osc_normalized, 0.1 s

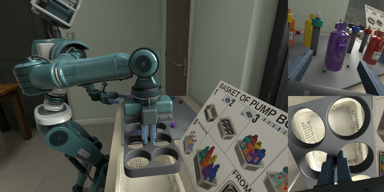R 89 -716 984, 0 0 -100, 87 -49 0, 6. L 296 -148 887, 51 -86 0, -86 -51 0, 84. Base. Camera -114 -1010 1241, 52 78 -34, 82 -57 -4

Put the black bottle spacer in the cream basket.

[-0.008, -0.011, -0.074, 0.000, 0.000, 0.000, 1.00, 0.000, 0.000, 0.000, 0.000, 0.000, 0.000, -0.53, 0.000, 0.000, 0.000]
